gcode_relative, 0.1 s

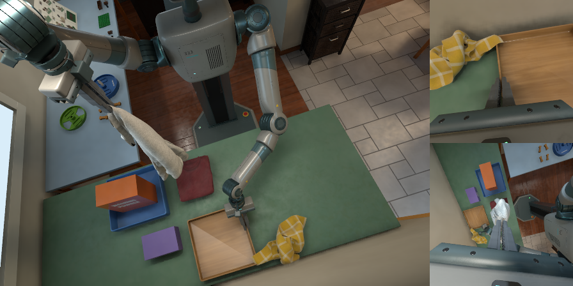R 464 -289 753, 1 0 -100, -93 38 0, 5. L 803 -34 32, 57 3 -82, 4 -100 -1, 6. Base. Camera 870 -8 1244, -40 -5 -91, 23 96 -16

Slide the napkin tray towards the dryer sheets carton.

T1 G91 G1 X0.0 Y0.0 Z0.0 A0.0 B0.0 C0.0 S7.0
T2 G91 G1 X0.5 Y-7.7 Z-0.3 A0.0 B0.0 C0.0 S0.2
